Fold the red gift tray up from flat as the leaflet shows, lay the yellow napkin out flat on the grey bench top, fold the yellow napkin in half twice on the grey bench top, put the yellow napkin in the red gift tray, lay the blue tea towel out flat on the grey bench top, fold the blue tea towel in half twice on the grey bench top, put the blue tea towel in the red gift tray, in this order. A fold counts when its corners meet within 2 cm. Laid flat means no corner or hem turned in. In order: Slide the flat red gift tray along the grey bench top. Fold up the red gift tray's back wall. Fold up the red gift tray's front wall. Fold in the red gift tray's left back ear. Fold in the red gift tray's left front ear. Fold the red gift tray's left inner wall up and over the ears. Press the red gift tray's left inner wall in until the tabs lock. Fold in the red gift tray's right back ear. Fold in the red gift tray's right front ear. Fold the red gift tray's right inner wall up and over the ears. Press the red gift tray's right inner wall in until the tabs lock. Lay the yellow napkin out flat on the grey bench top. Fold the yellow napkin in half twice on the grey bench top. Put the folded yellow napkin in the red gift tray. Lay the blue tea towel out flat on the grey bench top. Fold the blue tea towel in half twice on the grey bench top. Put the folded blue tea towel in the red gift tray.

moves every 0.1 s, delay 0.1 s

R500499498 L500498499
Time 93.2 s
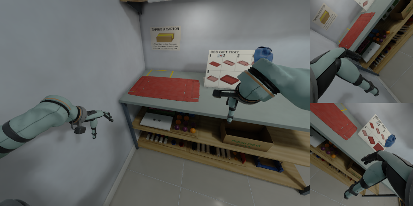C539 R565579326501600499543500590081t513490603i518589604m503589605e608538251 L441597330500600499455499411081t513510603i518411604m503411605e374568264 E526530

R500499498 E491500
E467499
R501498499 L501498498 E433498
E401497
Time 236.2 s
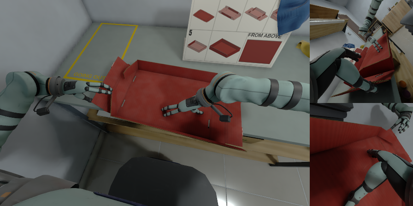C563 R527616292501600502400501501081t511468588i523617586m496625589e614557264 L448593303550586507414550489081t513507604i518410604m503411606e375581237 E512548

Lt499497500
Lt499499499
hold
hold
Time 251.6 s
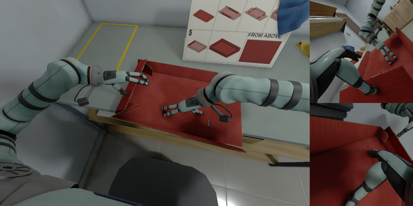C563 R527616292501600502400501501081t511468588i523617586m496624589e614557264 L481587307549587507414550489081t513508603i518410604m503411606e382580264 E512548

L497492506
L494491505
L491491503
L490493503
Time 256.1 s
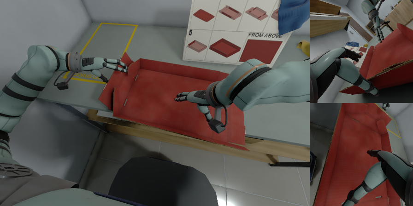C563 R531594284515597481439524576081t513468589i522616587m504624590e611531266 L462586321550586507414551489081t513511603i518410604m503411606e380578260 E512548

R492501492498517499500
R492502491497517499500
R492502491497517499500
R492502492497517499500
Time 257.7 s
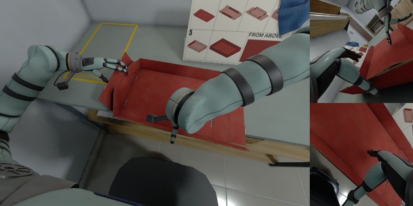C563 R515604276491592463524538589081t513468589i522617586m504624590e581524283 L462586321550586507414551489081t513511603i518410604m503411606e380578260 E512548

Ri500501499
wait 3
R501498499
Ri500499500
R501499499
hold
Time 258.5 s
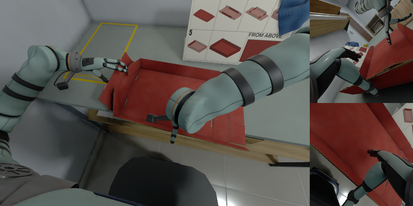C563 R515604276491592463524538589081t513468589i522616587m504624590e581524283 L462586321550586507414551489081t513511603i518410604m503411606e380578260 E512548

R501500499i500502497
R501503499
R500507499
R500509499
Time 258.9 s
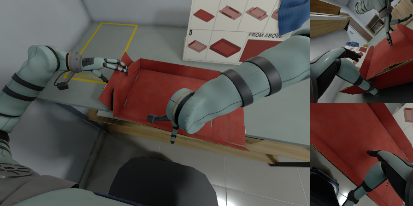C563 R515606277491592463524538589081t513468589i521615588m504624590e581525283 L462586321550586507414551489081t513511603i518410604m503411606e380578260 E512548

R501509499
R502509499
R502508500m500498502
R502506501m500496504
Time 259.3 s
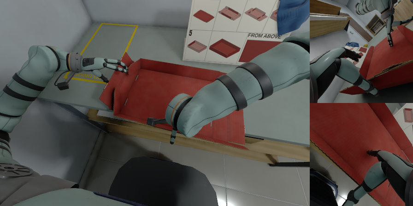C563 R515609278492594466525535591081t513468589i521616587m503628586e580527285 L462586321550586507414551489081t513511603i518410604m503411606e380578262 E512548

Rm500491509
R501504499m500488510
Rm500486512
Rm501485512
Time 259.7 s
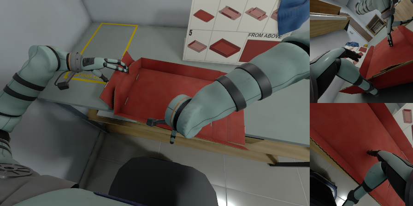C563 R515608278492594467525534591081t513468589i521616587m503626588e579527284 L462586321550586507414551489081t513511603i518410604m503411606e380578261 E512548

Rm501486512
Rm502487511
hold
Rt493504504m501494506
Rt490512509m501498502
Rt492520512m500499501
Rt497518510m501500500
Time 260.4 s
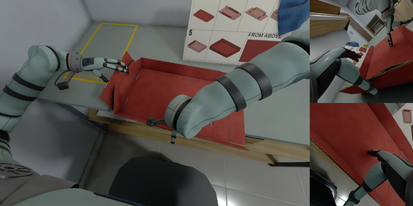C563 R515608277492594467525534591081t506475595i521616587m503627588e579527284 L462586321550586507414551489081t513511603i518410604m503411606e380578261 E512548

Rt501518507m501496504
Rt502515504m501492507
Rt502514502m501489510
Rt502510501m501486512
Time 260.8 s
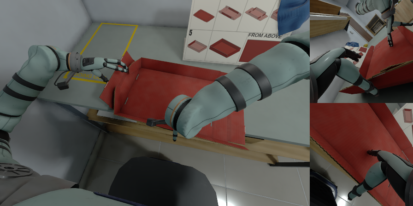C563 R515608277492594467525534591081t505494603i521616587m503627587e579527285 L462586321550586507414551489081t513511603i518410604m503411606e380578261 E512548

Rt499502500m502487512
hold
hold
Rm502486512
Rm502484513
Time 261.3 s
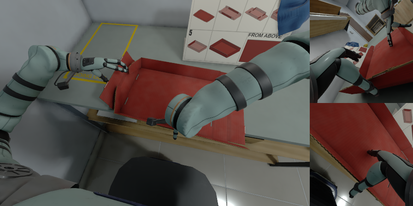C563 R515608278492594467525534591081t505496603i522616587m503626589e579526284 L462586321550586507414551489081t513511603i518410604m503411606e380578261 E512548

Rt498491498
Rt498494499m502485512
Rm502486511
Rm501494505
Rt500499500
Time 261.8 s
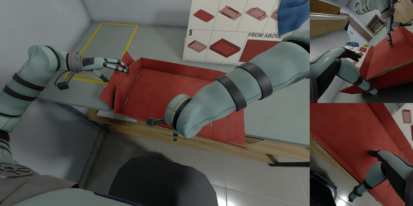C563 R515608278493594468525533591081t503490602i522616586m504625590e579526284 L462586321550586507414551489081t513511603i518410604m503411606e380578261 E512548

Rm501495504
Rm501493505
Rm501491507
Rm501489509
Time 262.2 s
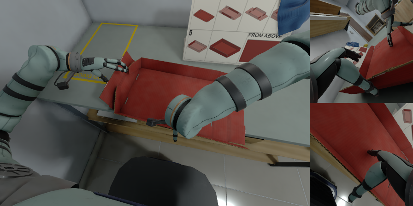C563 R515608277492594467525534591081t503489602i522617586m503626587e579526284 L462586321550586507414551489081t513511603i518410604m503411606e380578261 E512548

Rm501488511
Rm502491509
Rm502493508
Ri500501499
Rm502492508
R501504499493500502500m502490510
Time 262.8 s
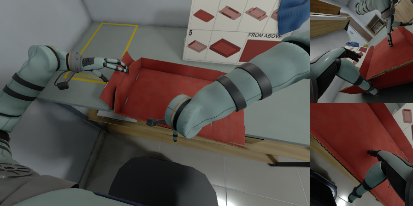C563 R515608277492594467525534591081t503489602i522617586m504626588e579526284 L462586321550586507414551489081t513511603i518410604m503411606e380578261 E512548

R501503499492500502500m502488511
R502502499491500503500m502488510
R502502499i500499500m501495504
R501504498493500502500m501498501
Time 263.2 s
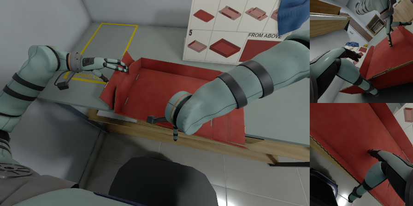C563 R515607278491593464525537589081t503489602i522618585m504626590e581526284 L462586321550586507414551489081t513511603i518410604m503411606e380578261 E512548

Rm500499500
R501504498i500502497m499497502
Rm498493505
Rt501509502m499498502
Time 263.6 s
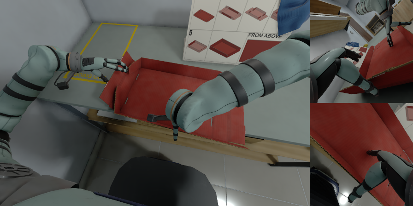C563 R515607278491592462525539589081t503489602i521615588m504627587e581526284 L462586321550586507414551489081t513511603i518410604m503411606e380578261 E512548

Rt504515503m499500501
Rt505524504
Rt504520503m499495506
Rt499512502m499490511
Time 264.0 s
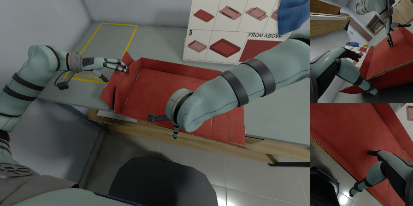C563 R515607277491592461524540589081t506502605i521615587m504630584e582527284 L462586321550586507414551489081t513511603i518410604m503411606e380578261 E512548

Rm500488512
Rm500485514
Rm500484514
Rt500503500
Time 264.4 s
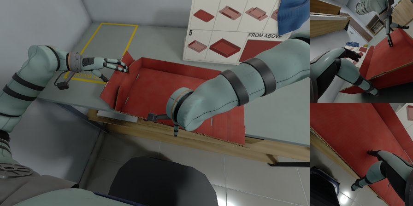C563 R515607278491592462524540589081t505509606i521616587m503628587e582527284 L462586321550586507414551489081t513511603i518410604m503411606e380578261 E512548

hold
hold
R501504497494500502500
R501503498492500503500
R502502498492500503500
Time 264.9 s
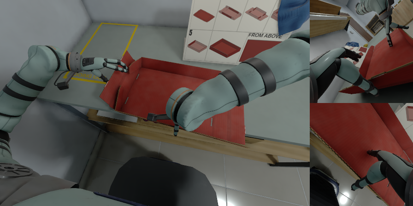C563 R515607278491592461524540588081t505509606i521616587m503627588e583526283 L462586321550586507414551489081t513511603i518410604m503411606e380578261 E512548

R502503498492500503500t498504500m501497502
Rt496507500m501498501
Rt494509499
Rt494509499m501493505
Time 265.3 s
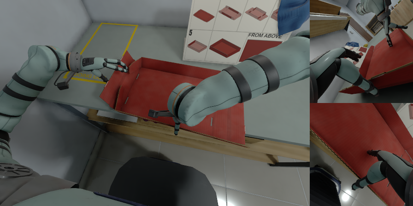C563 R515606278489590458524543587081t503512606i521616587m503628586e584527283 L462586321550586507414551489081t513511603i518410604m503411606e380578261 E512548

Rt495509499m501489510
Rt496509499m502486513
hold
hold
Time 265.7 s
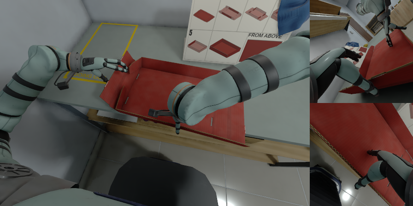C563 R515606278489590458524544587081t499516605i521616587m503627586e584527283 L462586321550586507414551489081t513511603i518410604m503411606e380578261 E512548

hold
hold
hold
Rt496499499m500497503
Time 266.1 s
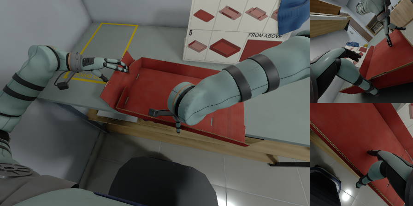C563 R515606278489590458524543587081t498519605i521616587m503627587e584527283 L462586321550586507414551489081t513511603i518410604m503411606e380578261 E512548

Rt489486496m500495506
Rm500492508
Rt492488497m501489511
Rt496494498m500497503
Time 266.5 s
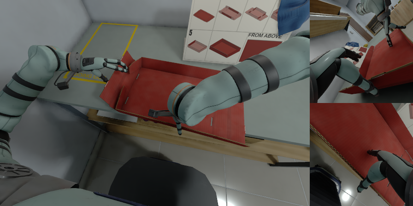C563 R515606278489590458524543587081t488508602i521616586m503628587e584527283 L462586321550586507414551489081t513511603i518410604m503411606e380578261 E512548

Rm500499501
Rm500496503
Rm500492506
Rm500489510
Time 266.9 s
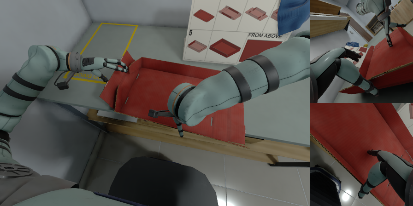C563 R515606278489590458524543587081t486504600i521617586m503628586e584527283 L462586321550586507414551489081t513511603i518410604m503411606e380578261 E512548

Rm500485513
Rm501488512
hold
hold
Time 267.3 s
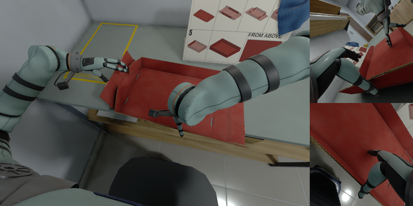C563 R515606278489590458524543587081t486504600i521617586m503627588e584527283 L462586321550586507414551489081t513511603i518410604m503411606e380578261 E512548

R501504496493500502500m501487512
Rm501485513
R501504496493500502500m501483514
R501504496493500502500m500485513
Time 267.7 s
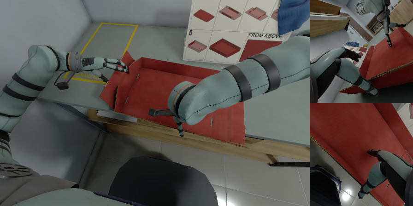C563 R515606278489590457524544587081t486504600i521617586m504627588e584527283 L462586321550586507414551489081t513511603i518410604m503411606e380578261 E512548

R500505496493500502500i500501499m500485512
Rm500486512
Ri500500499m500487511
Rm500486512
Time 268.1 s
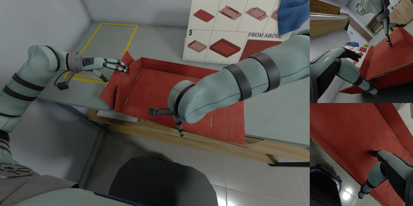C563 R515606278489589457524545586081t486504600i521617585m503627587e584527283 L462586321550586507414551489081t513511603i518410604m503411606e380578261 E512548

hold
R501507495496500501500m501486512
R500508494499500501500
R500509494500500500500m501485513
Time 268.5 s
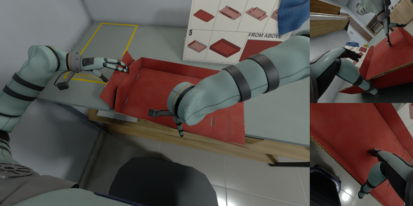C563 R515606278490591460524541588081t486504600i521617585m503627587e583526283 L462586321550586507414551489081t513511603i518410604m503411606e380578261 E512548

R500509494500500500500i500500501
Rt499498499
Rt497495497m502485512
Rt495494496m502486512
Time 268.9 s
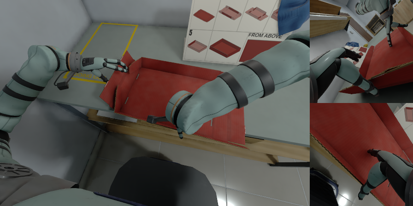C563 R515608278492593464525537590081t484501599i521617585m503627587e581526284 L462586321550586507414551489081t513511603i518410604m503411606e380578261 E512548

Rt495493496
Rt514490503m501493507
Rt521500507m500498502
Rt522510508m500499501
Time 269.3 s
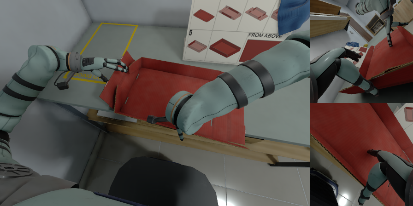C563 R515608277491593464525537590081t492492600i521617586m504628586e580526284 L462586321550586507414551489081t513511603i518410604m503411606e380578261 E512548

Rt520521507
Rt515515504m500491508
Rt507505502m500487512
Rt503498500m499484514
